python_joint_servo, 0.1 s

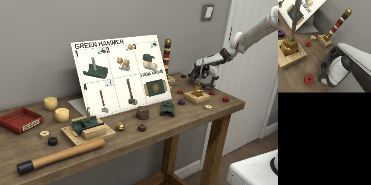R joints 20 27 96 37 50 -102, 694 -92 8, 4 3 -100, 82 57 4, 12, tips 25 42 154, 25 87 156, 9 63 91, -15 60 82, -31 58 74. Torso joints 430. Base. Camera -366 848 561, 80 -44 -41, -45 -89 7
arm.servo_j([0.350, 0.474, 1.681, 0.639, 0.876, -1.772])
arm.gripper.move(0.012)
arm.move_thumb(0.025, 0.042, 0.154)
arm.move_index(0.025, 0.087, 0.156)
arm.move_middle(0.009, 0.063, 0.091)
arm.move_ring(-0.015, 0.060, 0.082)
arm.move_little(-0.031, 0.058, 0.074)
torso.move(0.430)
base.move(0.000, 0.000, 0.000)

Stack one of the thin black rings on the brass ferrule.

arm.servo_j([0.350, 0.464, 1.676, 0.625, 0.886, -1.760])
arm.gripper.move(0.000)
arm.move_thumb(0.025, 0.045, 0.153)
arm.move_index(0.025, 0.084, 0.155)
arm.move_ring(-0.015, 0.061, 0.081)
arm.move_little(-0.030, 0.058, 0.074)
